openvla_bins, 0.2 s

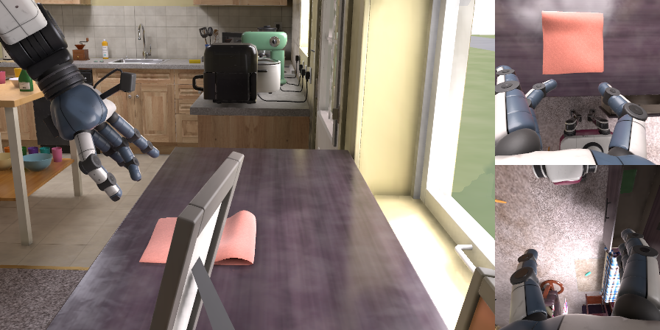R -748 90 218, -1 96 28, 100 2 -4, 126, tips 0 -75 145, 23 74 147, 0 74 147, -23 74 147. L -181 21 765, 50 85 18, -13 28 -95, 66, tips 0 43 145, 23 -96 135, 0 -41 147, -23 -96 135. Camera 1382, 1 -96 -28

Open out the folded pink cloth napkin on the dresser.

128 128 128 128 128 128 255 128 128 128 128 128 128 128 128 128 128 128 128 135 130 145 126 119 120 134 128 128 128 128 128 128 128 128 128 128 128 128
